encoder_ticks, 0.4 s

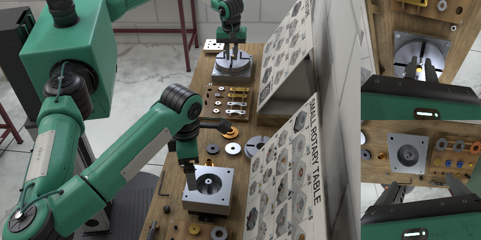R joints 88 90 -73 131 -80 101 -138, 378 -422 202, 0 0 -100, 0 -100 0, 110. L joints 88 46 -92 105 -92 88 -46, 571 215 96, -1 1 -100, -97 26 1, 19. Torso joints 631. Base. Camera 410 -1024 906, -5 74 -67, 99 -4 -12
3048,3067,1218,3536,1136,3200,480,110,3054,2568,1005,3243,1004,3048,1529,19,631,0,0,2048

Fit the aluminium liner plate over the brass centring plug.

3049,3066,1218,3537,1136,3201,481,110,3085,2615,1029,3260,1037,3089,1499,71,631,0,0,2048
